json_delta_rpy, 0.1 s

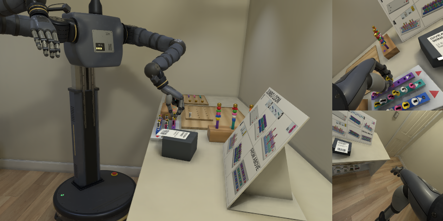R 415 -401 351, 0 0 -100, 98 -18 0, 96, tips 15 -30 113, 21 123 113, 4 124 114, -13 124 110, -29 118 91. L 580 72 96, 1 1 -100, -74 -68 -2, 2, tips 15 -38 125, 23 -55 125, 6 -56 125, -10 -43 56, -22 -42 51. Base. Camera 1311 -761 410, -66 70 -26, 72 69 4

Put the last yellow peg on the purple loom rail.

{"left": {"position": {"x": 0.9, "y": -0.2, "z": -8.2}, "rotation": {"roll": 0.0, "pitch": 0.1, "yaw": 0.8}, "grip": 0.00, "thumb": {"thumb_x": -1.1, "thumb_y": 0.6, "thumb_z": 1.1}}}
